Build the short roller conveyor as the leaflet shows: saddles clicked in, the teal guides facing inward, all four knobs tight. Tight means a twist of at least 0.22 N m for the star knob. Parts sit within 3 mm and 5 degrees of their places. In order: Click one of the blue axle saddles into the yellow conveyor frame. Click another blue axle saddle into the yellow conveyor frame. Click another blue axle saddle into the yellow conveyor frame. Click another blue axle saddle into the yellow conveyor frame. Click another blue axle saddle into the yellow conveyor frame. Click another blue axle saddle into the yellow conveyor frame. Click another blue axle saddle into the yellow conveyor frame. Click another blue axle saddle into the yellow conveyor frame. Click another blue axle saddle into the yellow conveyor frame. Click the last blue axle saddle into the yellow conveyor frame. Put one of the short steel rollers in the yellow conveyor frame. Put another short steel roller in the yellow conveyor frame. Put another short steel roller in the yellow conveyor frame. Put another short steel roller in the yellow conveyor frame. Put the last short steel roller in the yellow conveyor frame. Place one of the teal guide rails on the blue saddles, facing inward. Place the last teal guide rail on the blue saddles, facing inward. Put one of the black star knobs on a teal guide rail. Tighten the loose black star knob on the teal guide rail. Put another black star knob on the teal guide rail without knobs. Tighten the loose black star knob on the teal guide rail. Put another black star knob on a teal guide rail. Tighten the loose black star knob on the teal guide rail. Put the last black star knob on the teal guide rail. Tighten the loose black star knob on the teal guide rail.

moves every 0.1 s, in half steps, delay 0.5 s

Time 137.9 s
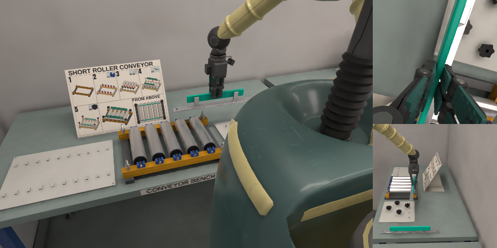C535 R529625483500600501525501403010e604488428

R417500405498498501500e426486467
R413502406e425490468
R415502407e424494466
R424506415e431498468
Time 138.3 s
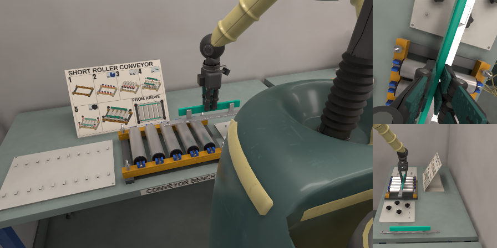C535 R519625458500600501526501403010e592481419

R436510430e438502476
R455518452e451508488
R472522474e463512498
R487516488e480510503
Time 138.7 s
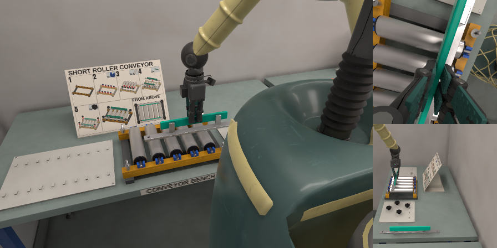C535 R502626437500600500526500404010e576478410

Re494504502
R499498498
hold
hold
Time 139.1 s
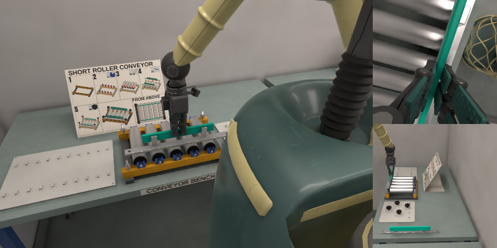C535 R490629424501600500527500404010e564479406

hold
R500498500
R500500500
hold
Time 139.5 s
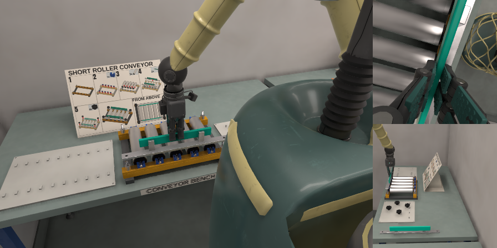C535 R489630423500600500526500404010e564479406

hold
hold
R497502499502498499500
R497510497501498497500
R497516497
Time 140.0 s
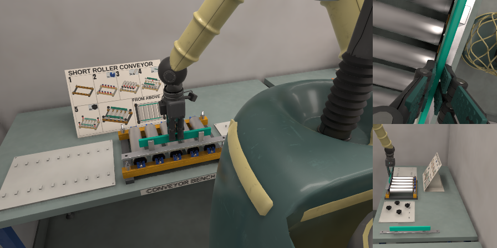C535 R489630424500600500526500404010e563480406

R498518501
hold
R500502500
hold
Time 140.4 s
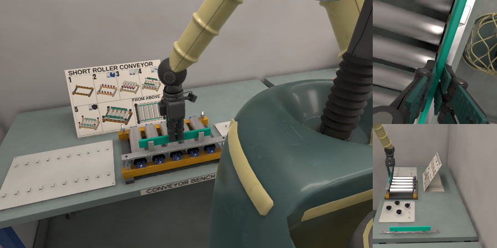C535 R489632423501600501527500404010e561480406

hold
R500506500
R498514501
R499514503
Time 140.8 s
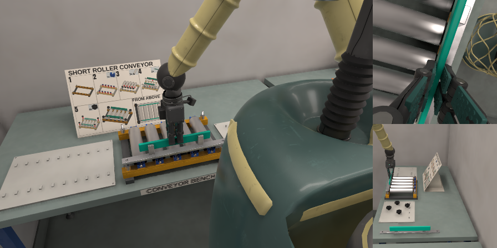C535 R489634423501600500527500404010e559481407

R499508503
R500504500
R501502497
R502500495
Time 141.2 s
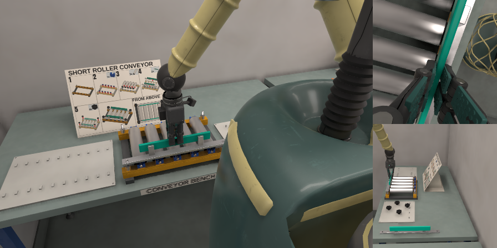C535 R489636423501600500527500404010e558482407

R501500496
R501498502
R500500506
R499504504
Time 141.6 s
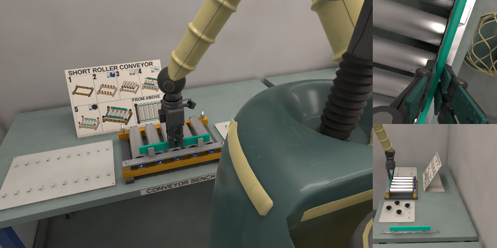C535 R489638423501600500527500404010e557483407

R500506500
hold
hold
R500502500
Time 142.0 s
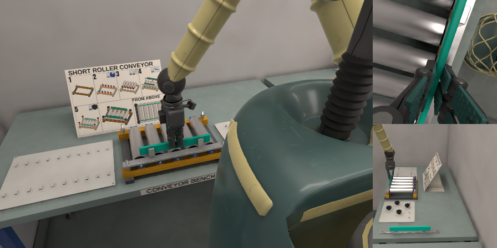C535 R489638423501600500527500404010e557483407

R500502500500500500520
hold
hold
hold
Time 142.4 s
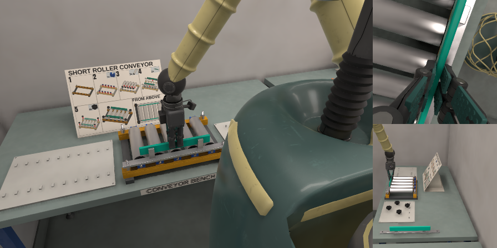C535 R489639423501600501527500404010e556483407

R500496500
R499474498
R505450502500498500504
R535438521500492500500
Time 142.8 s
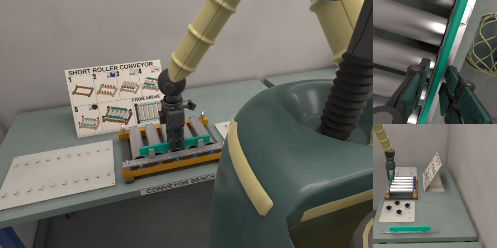C535 R488639423501600501527500404030e556483407

R571442542498486501500
R596464559498480501500
R609486565500476500500e619502540
R612498562500474500500e619510540
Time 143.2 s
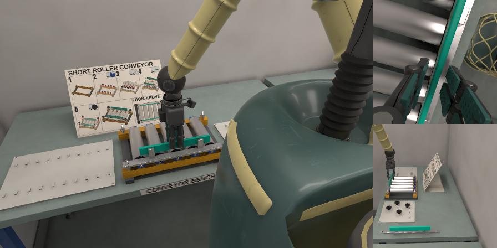C535 R489633424501600501528501404033e560481406

R612500562499470498500e619516536
R615500565501468497500e622522530
R614500567502466499500e625526527
R616502567501464497500e627530522
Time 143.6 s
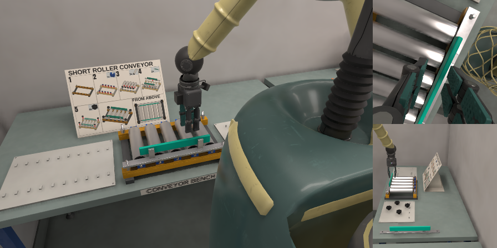C535 R508625435500600500541500409034e585478413

R615502565501462497500e625536516
R611502566501460497500e622542509
R610500569501460497500
R612500570501460497500
